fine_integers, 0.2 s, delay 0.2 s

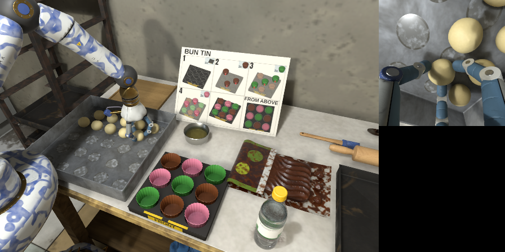R 514 -120 32, 1 0 -100, 100 8 1, 39, tips 0 -27 146, 24 14 146, -24 14 146. Base. Camera -77 -647 706, 68 35 -64, 44 -90 -3
51378,-11973,3173,21235,23044,23,3869,0,-2724,14647,2388,1363,14619,-2350,1389,14646,0,0,0

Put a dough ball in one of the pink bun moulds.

50436,-13391,8542,21236,23048,26,3528,0,-2598,14599,2248,1260,14565,-2200,1299,14581,-3,10,0
